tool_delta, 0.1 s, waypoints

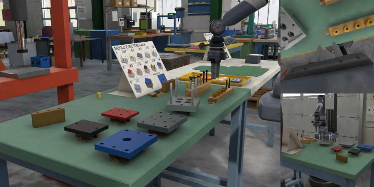R 351 264 1441, 1 100 -1, 52 0 85, 37. Base. Camera 1252, 0 23 97, 100 1 0

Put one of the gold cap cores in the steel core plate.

R508531536499501499500 B500499500
